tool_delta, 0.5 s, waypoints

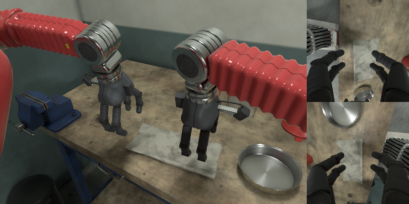R 92 369 384, 9 98 19, -44 21 -88, 66, tips 18 -41 147, 18 41 147, -18 41 147, -18 -41 147. L -98 368 479, 10 98 18, 44 -21 88, 66, tips 18 41 147, 18 -41 146, -18 -41 147, -18 41 146. Camera 508, -3 55 83, 100 6 0

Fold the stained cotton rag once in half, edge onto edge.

R500494485498500500499i500500500m500500500r500500500 L499505486502500500501t500500499i500500500m500500500r500500500
